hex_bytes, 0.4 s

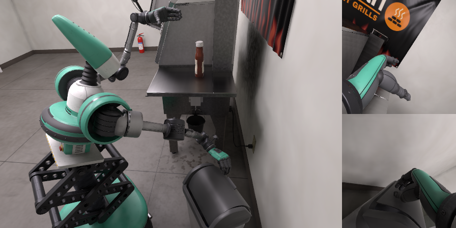R 235 918 780, 15 85 -51, 69 -46 -56, 8, tips 15 35 125, 21 59 126, 4 58 125, -13 59 122, -27 60 109. L -21 178 1125, 47 19 -86, -86 31 -40, 96, tips 15 12 123, 21 -106 124, 4 -106 125, -13 -107 122, -28 -104 102. Camera 1386, -4 55 83, 100 7 0

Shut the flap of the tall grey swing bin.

8047BB8627E37FD807E87800800800800800800800800800800800800800800800800800800800800800000800800800800800800800800800800800800800800800
